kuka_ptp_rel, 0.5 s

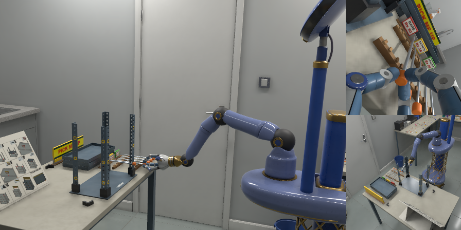R joints 20 73 9 80 -22 -49 62, 802 -118 40, 97 3 -22, 13 -86 49, 11, tips 0 -15 146, 9 5 145, -12 8 146. Torso joints 590. Base. Camera 7 1725 738, 32 -93 -20, -94 -33 3

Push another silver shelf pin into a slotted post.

PTP_REL {A1 3.37, A2 -8.43, A3 0.06, A4 22.01, A5 0.82, A6 -15.63, A7 -4.64}
GRIP(24.4)
SET_thumb({thumb_x 0.0, thumb_y 7.2, thumb_z -6.1})
SET_index({index_x -7.1, index_y -4.0, index_z -9.6})
SET_middle({middle_x 6.8, middle_y -5.2, middle_z -10.1})
